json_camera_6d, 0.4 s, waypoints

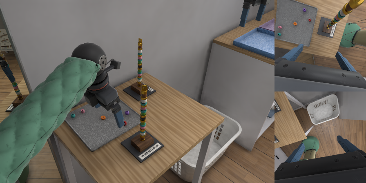R 478 -298 990, -1 80 60, 80 -35 49, 110. L -90 68 738, 15 70 70, 67 45 -59, 110. Base. Camera 712, 1 -80 -60
{"right": {"position": [0.478, -0.298, 0.990], "rotation": [-0.599, -0.482, 0.639, 0.800, -0.351, 0.486], "gripper": 0.110}, "left": {"position": [-0.090, 0.068, 0.738], "rotation": [0.724, -0.557, 0.406, 0.673, 0.446, -0.590], "gripper": 0.110}, "base": [0.000, 0.000, 0.000]}

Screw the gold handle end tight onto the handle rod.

{"done": true}
